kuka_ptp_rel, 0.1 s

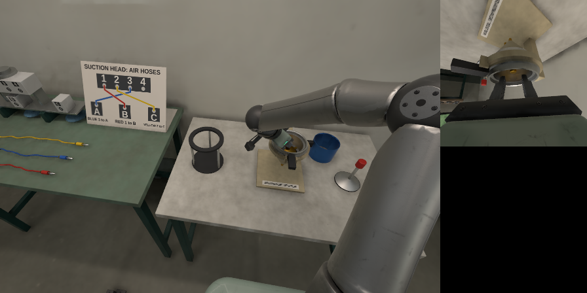R joints 26 37 54 113 -85 67 -54, 581 14 962, 43 -51 -75, 78 63 2, 34. Torso joints 495. Base. Camera 11 163 1506, 68 11 -73, 16 -99 0

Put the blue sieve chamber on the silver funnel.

PTP_REL {A1 1.78, A2 -0.78, A3 0.89, A4 0.15, A5 0.30, A6 -1.05, A7 2.49}
